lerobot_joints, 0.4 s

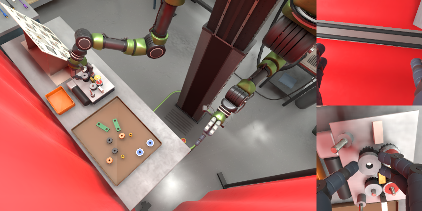R joints 36 5 108 17 -78 153, 467 -465 940, -3 -1 -100, -99 13 3, 28, tips 0 -24 145, 12 21 147, -12 21 146. L joints -7 -55 140 -10 -31 13, 359 215 1071, 100 0 7, 7 0 -100, 126, tips 0 75 145, 12 -74 147, -12 -74 147. Torso joints 696. Base. Camera 694 193 1857, -36 -24 -90, -67 74 7
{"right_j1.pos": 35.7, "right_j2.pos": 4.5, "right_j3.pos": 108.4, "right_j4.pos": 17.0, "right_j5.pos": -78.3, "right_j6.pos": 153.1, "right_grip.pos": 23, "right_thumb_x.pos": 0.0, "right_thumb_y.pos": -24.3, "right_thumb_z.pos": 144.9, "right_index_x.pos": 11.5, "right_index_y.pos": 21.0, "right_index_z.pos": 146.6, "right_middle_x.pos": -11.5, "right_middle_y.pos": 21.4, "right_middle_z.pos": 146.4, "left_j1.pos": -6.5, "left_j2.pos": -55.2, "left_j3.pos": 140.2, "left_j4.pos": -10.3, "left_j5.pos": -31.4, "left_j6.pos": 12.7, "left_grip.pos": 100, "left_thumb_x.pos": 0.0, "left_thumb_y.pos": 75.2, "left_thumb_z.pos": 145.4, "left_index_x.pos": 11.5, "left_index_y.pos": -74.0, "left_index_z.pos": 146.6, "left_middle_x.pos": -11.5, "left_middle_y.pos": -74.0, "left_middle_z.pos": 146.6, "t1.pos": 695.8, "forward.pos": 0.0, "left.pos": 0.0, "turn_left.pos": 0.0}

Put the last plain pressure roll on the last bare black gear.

{"right_j1.pos": 35.8, "right_j2.pos": 4.3, "right_j3.pos": 107.9, "right_j4.pos": 17.1, "right_j5.pos": -77.6, "right_j6.pos": 152.8, "right_grip.pos": 11, "right_thumb_x.pos": 0.0, "right_thumb_y.pos": -16.6, "right_thumb_z.pos": 142.8, "right_index_x.pos": 11.5, "right_index_y.pos": 15.1, "right_index_z.pos": 145.2, "right_middle_x.pos": -11.5, "right_middle_y.pos": 15.2, "right_middle_z.pos": 144.7, "left_j1.pos": -6.5, "left_j2.pos": -55.2, "left_j3.pos": 140.2, "left_j4.pos": -10.2, "left_j5.pos": -31.4, "left_j6.pos": 12.6, "left_grip.pos": 100, "left_thumb_x.pos": 0.0, "left_thumb_y.pos": 75.2, "left_thumb_z.pos": 145.4, "left_index_x.pos": 11.5, "left_index_y.pos": -74.1, "left_index_z.pos": 146.5, "left_middle_x.pos": -11.5, "left_middle_y.pos": -74.1, "left_middle_z.pos": 146.5, "t1.pos": 695.8, "forward.pos": 0.0, "left.pos": 0.1, "turn_left.pos": 0.0}
